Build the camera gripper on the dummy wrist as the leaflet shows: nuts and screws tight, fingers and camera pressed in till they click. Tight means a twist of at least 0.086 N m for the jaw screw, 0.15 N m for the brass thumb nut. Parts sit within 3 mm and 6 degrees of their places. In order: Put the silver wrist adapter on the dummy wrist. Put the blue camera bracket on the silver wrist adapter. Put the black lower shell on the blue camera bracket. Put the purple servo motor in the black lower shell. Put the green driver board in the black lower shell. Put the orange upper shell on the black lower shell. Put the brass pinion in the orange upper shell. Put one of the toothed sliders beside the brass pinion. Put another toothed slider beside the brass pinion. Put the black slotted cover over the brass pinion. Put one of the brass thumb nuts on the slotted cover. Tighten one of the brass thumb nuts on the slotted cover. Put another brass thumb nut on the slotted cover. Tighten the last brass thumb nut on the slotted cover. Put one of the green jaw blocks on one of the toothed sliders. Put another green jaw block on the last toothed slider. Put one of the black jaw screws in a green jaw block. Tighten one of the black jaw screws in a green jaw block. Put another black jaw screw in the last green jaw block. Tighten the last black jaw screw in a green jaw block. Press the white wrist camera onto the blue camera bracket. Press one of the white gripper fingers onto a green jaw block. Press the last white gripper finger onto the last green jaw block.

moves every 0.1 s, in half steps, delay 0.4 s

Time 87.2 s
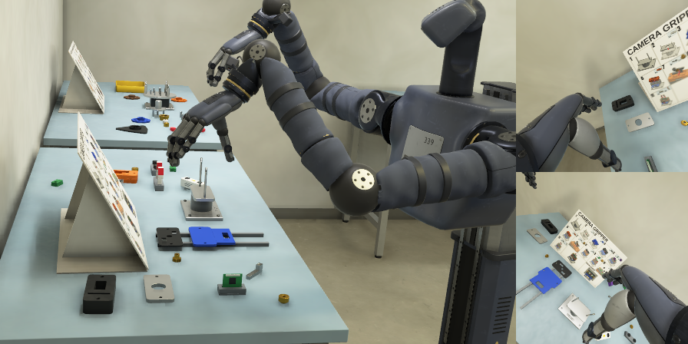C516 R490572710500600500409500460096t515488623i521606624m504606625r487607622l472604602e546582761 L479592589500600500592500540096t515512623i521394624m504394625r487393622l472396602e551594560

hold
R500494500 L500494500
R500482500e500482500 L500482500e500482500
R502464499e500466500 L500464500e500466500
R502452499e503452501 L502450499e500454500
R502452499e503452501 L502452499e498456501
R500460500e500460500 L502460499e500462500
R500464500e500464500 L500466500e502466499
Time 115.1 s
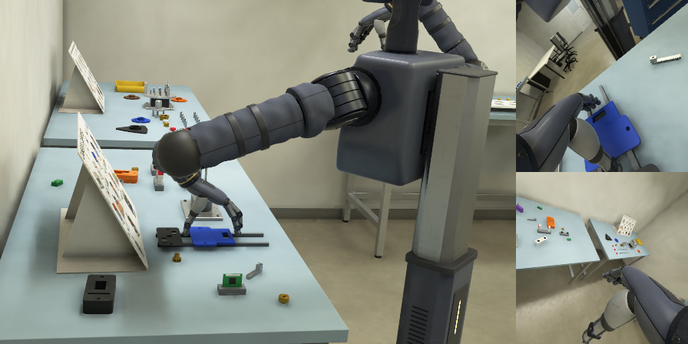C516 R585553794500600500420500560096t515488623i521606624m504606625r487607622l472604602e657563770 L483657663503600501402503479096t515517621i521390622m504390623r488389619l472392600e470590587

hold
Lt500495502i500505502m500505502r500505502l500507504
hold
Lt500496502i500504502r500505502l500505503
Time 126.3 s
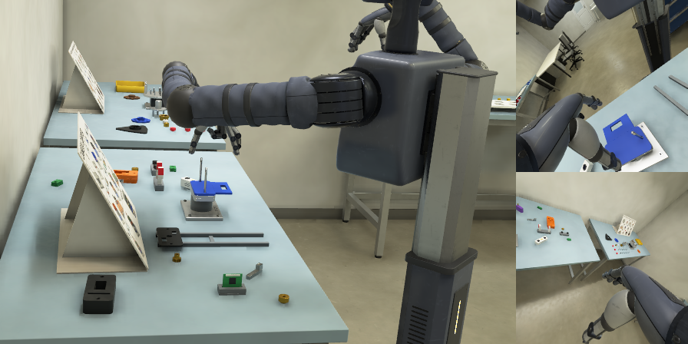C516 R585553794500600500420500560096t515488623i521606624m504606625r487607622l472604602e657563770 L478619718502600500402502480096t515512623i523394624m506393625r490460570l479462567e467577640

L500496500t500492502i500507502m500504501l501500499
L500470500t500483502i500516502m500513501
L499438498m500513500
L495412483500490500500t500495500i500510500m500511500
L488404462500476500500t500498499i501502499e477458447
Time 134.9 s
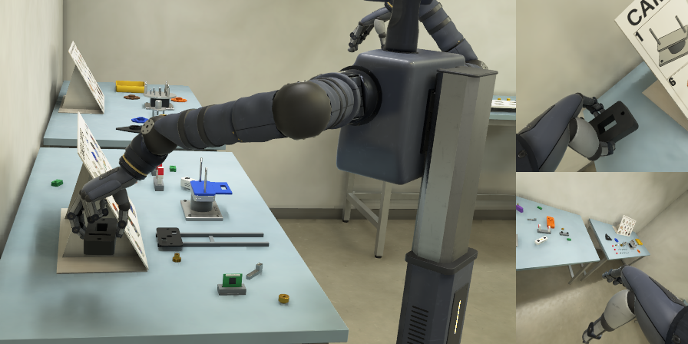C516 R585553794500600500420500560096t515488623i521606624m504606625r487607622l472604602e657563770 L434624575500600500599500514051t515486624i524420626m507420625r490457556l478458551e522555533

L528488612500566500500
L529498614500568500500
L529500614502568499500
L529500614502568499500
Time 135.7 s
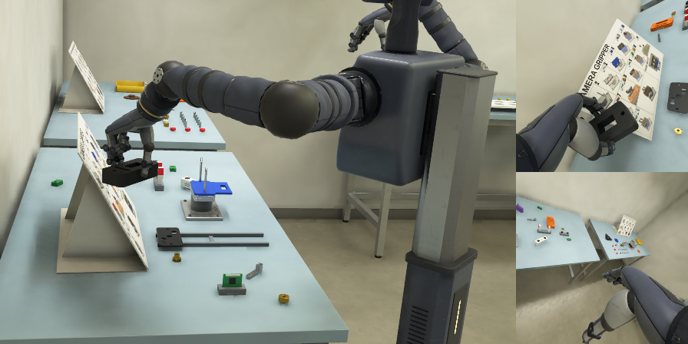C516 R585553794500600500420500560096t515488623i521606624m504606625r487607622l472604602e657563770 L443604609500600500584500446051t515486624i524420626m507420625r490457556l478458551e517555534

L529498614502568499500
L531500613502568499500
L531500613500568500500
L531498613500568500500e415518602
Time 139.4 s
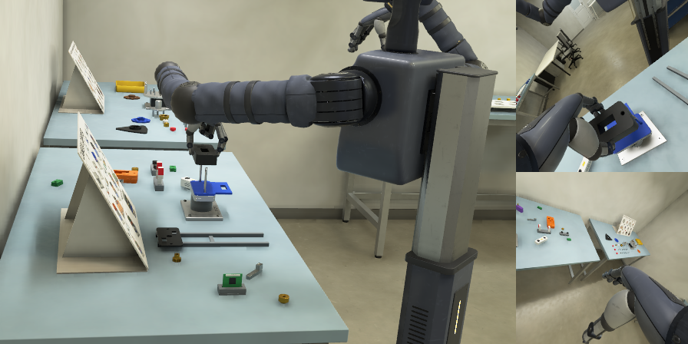C516 R585553795500600500420500560096t515488623i521606624m504606625r487607622l472604602e657563770 L472621720499600501402499480051t515486624i524420626m507420625r490457556l478458551e468576644

L500506500
L502506499
hold
L500500500
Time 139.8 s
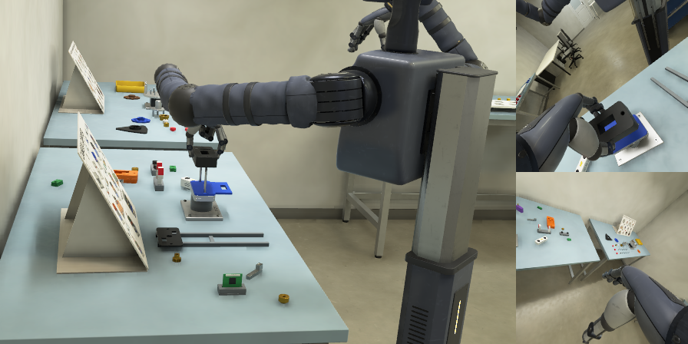C516 R585553795500600500420500560096t515488623i521606624m504606625r487607622l472604602e657563770 L472622719499600501402500479051t515486624i524420626m507420625r490457556l478458551e468577642

hold
hold
hold
L501516497
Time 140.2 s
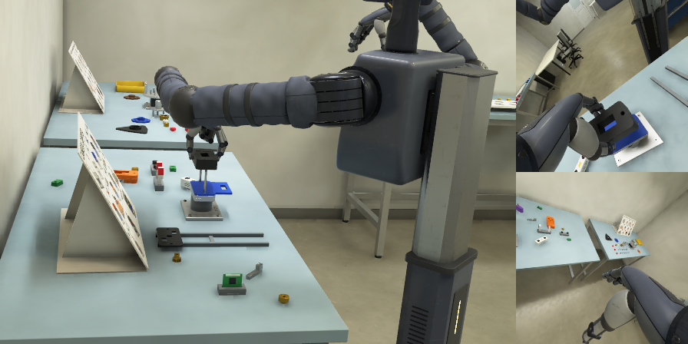C516 R585553794500600500420500560096t515488623i521606624m504606625r487607622l472604602e657563770 L472624719499600501402500479051t515486624i524420626m507420625r490457556l478458551e468577642

L501534497
L500544500
L500542500t502478496
L500542500501500502500
L500540500
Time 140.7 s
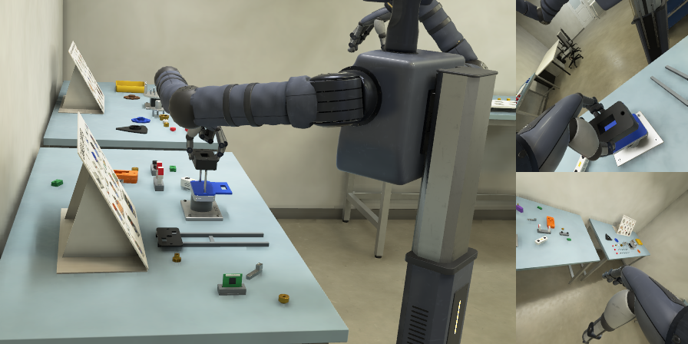C516 R585553794500600500420500560096t515488623i521606624m504606625r487607622l472604602e657563770 L472625719499600501402500480051t515486624i524420626m507420625r490457556l478458551e468578642

L502532499
L501522497
L499510498
hold
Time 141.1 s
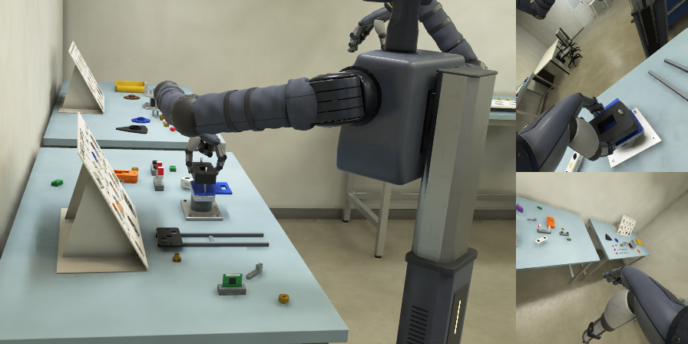C516 R585553795500600500420500560096t515488623i521606624m504606625r487607622l472604602e657563770 L472634719499600501402499479051t515486624i524420626m507420625r490457556l478458551e469583642

hold
hold
hold
L500500500t501489499i499505499m500505499
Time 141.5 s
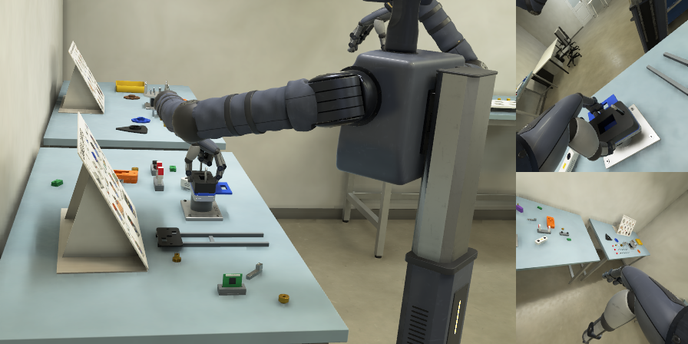C516 R585553795500600500420500560096t515488623i521606624m504606625r487607622l472604602e657563770 L472640719499600501402499479051t515486624i524420626m507420626r490457556l478458551e470585642

Lt500501500i500501500m500501500
Lt500502500i500498500m500499500
Lt500502500i500497500m500497500
Lt500503500i500496500m500496500
Lt500505500i500495500m500495500r500501502l500501501
Lt500504500i500497500r501504503l501503503
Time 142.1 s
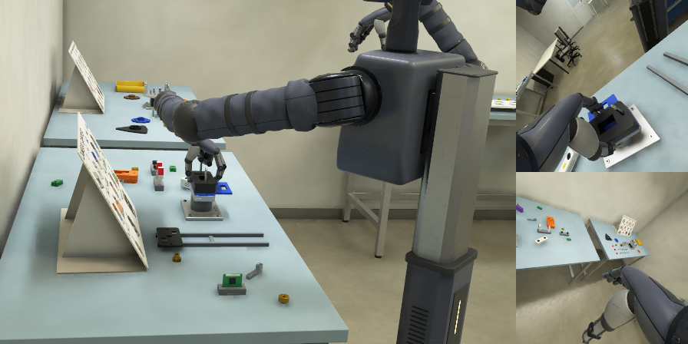C516 R585553794500600500420500560096t515488623i521606624m504606625r487607622l472604602e657563770 L472640719499600501402499479053t515488625i524420625m507420626r490457556l478458551e470585643

Lt500502500r500501505l500501504
Lr500501504l500501503
Lt500499500r500500507l501501506
Lr500501505
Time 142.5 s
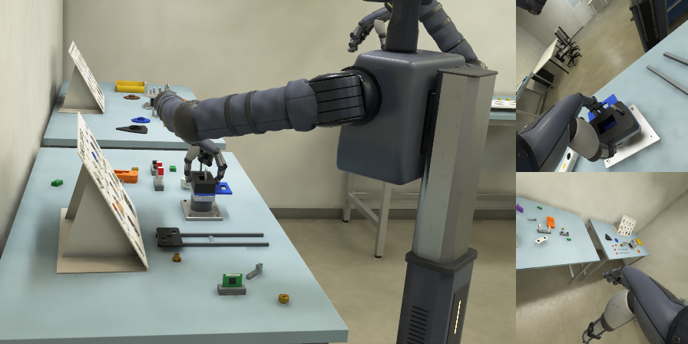C516 R585553794500600500420500560096t515488623i521606624m504606625r487607622l472604602e657563770 L472640719499600501402499479062t515492625i524415626m507415626r490458556l478459551e470585643

Lr500500504
hold
L500492500r500500501
L500480500e494486496
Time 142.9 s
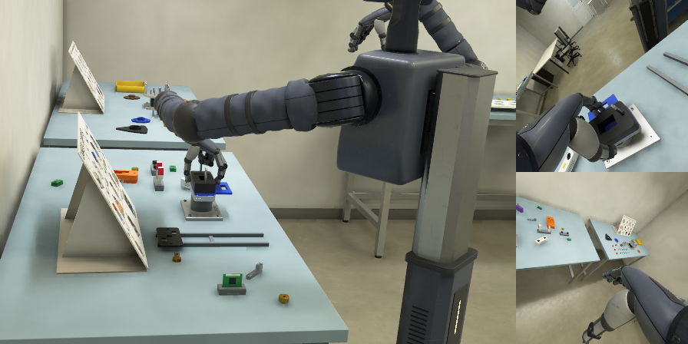C516 R585553794500600500420500560096t515488623i521606624m504606625r487607622l472604602e657563770 L472640719499600501402499479063t515493625i524414625m507414626r490460563l479461557e470585643

L499462498e491478493
L497444493e487470490
L491434473500496500500
L480434439499492498500
L469442411499488498500
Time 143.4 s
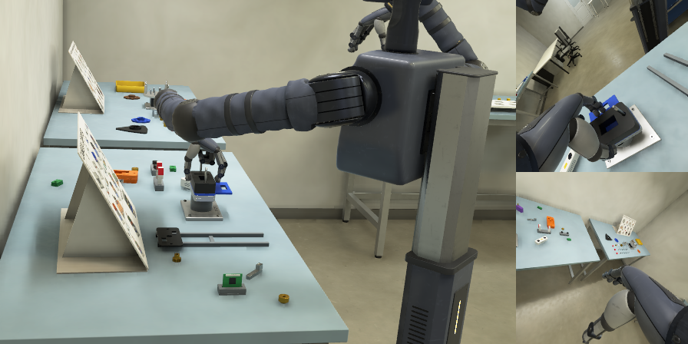C516 R585553794500600500420500560096t515488623i521606624m504606625r487607622l472604602e657563770 L472638719499600501402499479063t515492625i524414625m507414626r490460566l479461559e469584642

L461458395499486498500
L460468387499486498500e482486386
L460472387499484498500e490482385
L461472388499484498500
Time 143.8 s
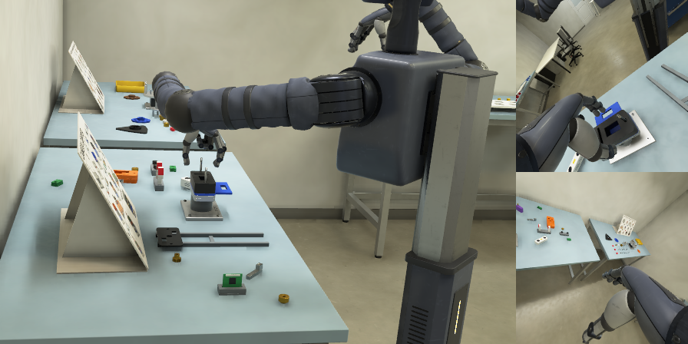C516 R585553795500600500420500560096t515488623i521606624m504606625r487607622l472604602e657563770 L470625713499600501403499477063t515492625i524414625m507414626r490460566l479461559e465579634

L461472388499486498500
L460472387497486499500
L460470387497484499500
L461470388499484498500e524478409
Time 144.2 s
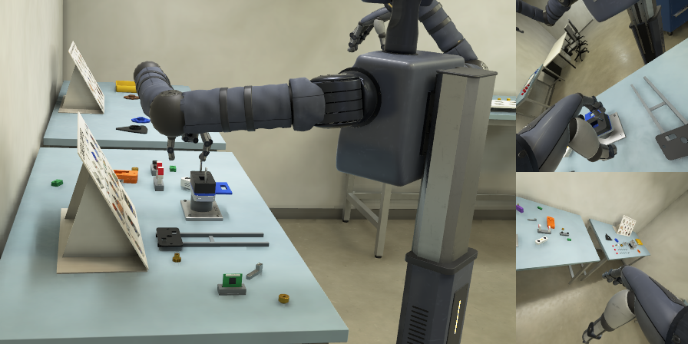C516 R585553794500600500420500560096t515488623i521606624m504606625r487607622l472604602e657563770 L462617689499600501406499466063t515492625i524414625m507414626r490460566l479461559e462575610

L461472388499486498500e526476419
L463474398497488499500e527480432
L469478413497488499500
L478484440500492500500
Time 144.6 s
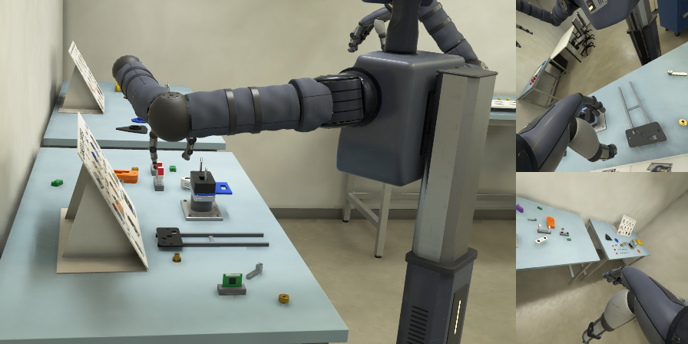C516 R585553794500600500420500560096t515488623i521606624m504606625r487607622l472604602e657563770 L454611665499600501410500455063t515492625i524414625m507414626r490460566l479461559e465573588

L490494472
hold
hold
hold
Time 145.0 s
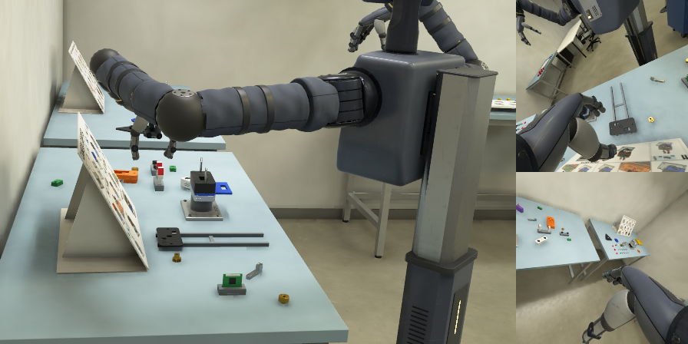C516 R585553794500600500420500560096t515488623i521606624m504606625r487607622l472604602e657563770 L447605643500600500415500447063t515492625i524414625m507414626r490460566l479461559e471568572

hold
hold
B501500495
B503500485
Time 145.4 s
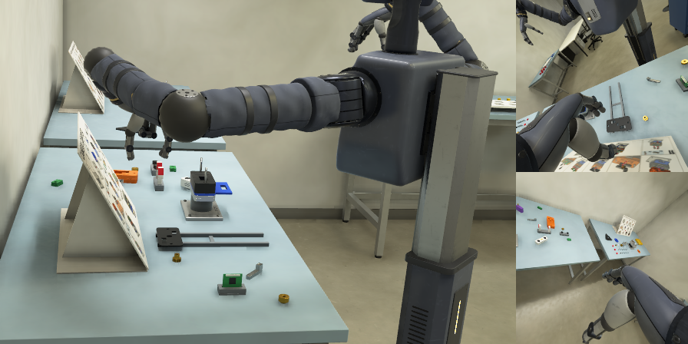C516 R585553794500600500420500560096t515488623i521606624m504606625r487607622l472604602e657563770 L446604639500600501416500446063t515492625i524414625m507414626r490460566l479461559e472568570

B505500472
R502502504 L500500504 B508500461
R503502503 L501500506 B510500452
B511499444
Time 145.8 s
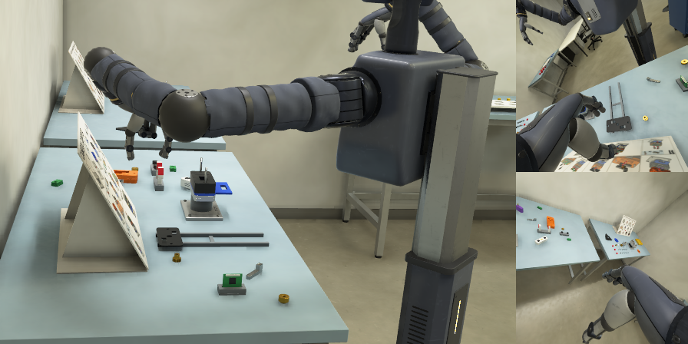C516 R585553794500600500420500560096t515488623i521606624m504606625r487607622l472604602e658563770 L446604640500600501416500446063t515492625i524414625m507414626r490460566l479461559e472568571

B512499436
B514499430
L503498501 B515499425
R503500501 B516499421
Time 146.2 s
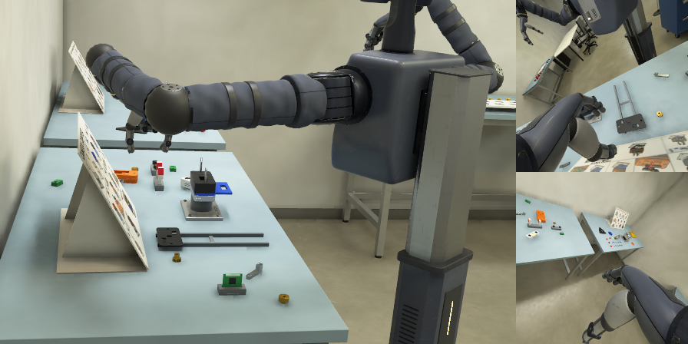C516 R598553796500600500427500568096t515488623i521606624m504606625r487607622l472604602e668563765 L443604657500600501411500455063t515492625i524414625m507414626r490460566l479461559e462568586

B516499419
B516499419
B516499420
B516499423
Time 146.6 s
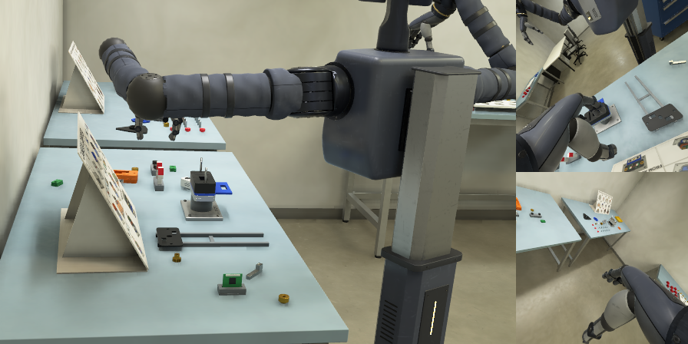C516 R624553795500600500442500582096t515488623i521606624m504606625r487607622l472604602e686564750 L444604691500600501403500474063t515492625i524414625m507414626r490460566l479461559e448568617

B515499427
B513499433
B511499441
B510499450
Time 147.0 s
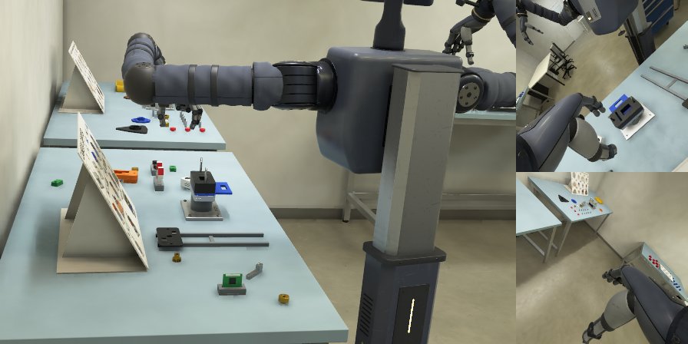C516 R654553788500600500463500593096t515488623i521606624m504606625r487607622l472604602e703564730 L454604730500600500400500498063t515492625i524414625m507414626r490460566l479461559e440568657

L498500496 B509499460
R496500502 B506500470
L496500500 B504500481
B502500491
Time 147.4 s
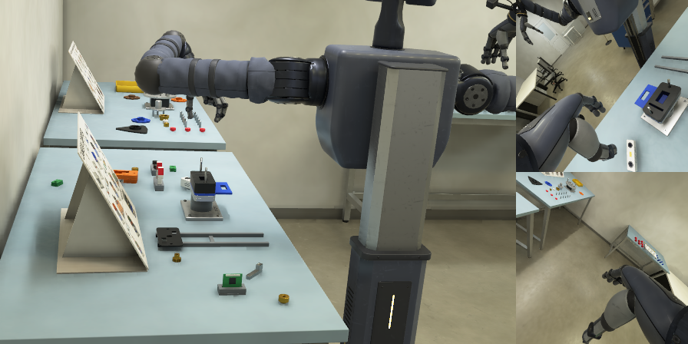C516 R677553777500600500483500598096t515488623i521606624m504606625r487607622l472604602e713564709 L470605759500600500402500518063t515492625i524414625m507414626r490460566l479461559e441568691

R497498497 L498498496 B505500498
R497498499 L498500496 B512500501
B522500501
B532500501
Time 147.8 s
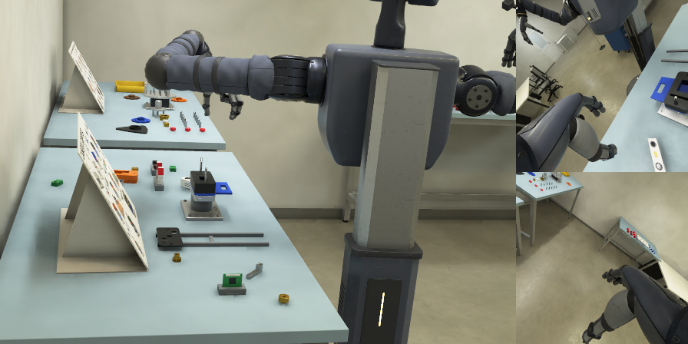C516 R687554770500600500492500600096t515488623i521606624m504606625r487607622l472604602e716564699 L479605772500600500404500527063t515492625i524414625m507414626r490460566l479461559e444568707

L500504511498500501500 B541500501
B549500501
B556500501
L500500500 B562500501
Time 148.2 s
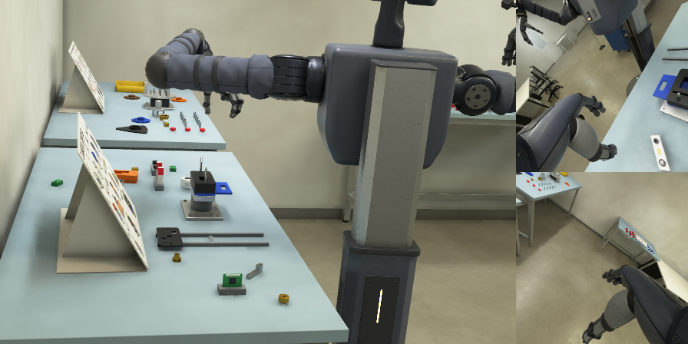C516 R686553773500600501493499600096t515488623i521606624m504606625r487607622l472604602e716563704 L478604776500600501404500528063t515492625i524414625m507414626r490460566l479461559e444568712

B566500501
B568500501
B569500501
B570500501
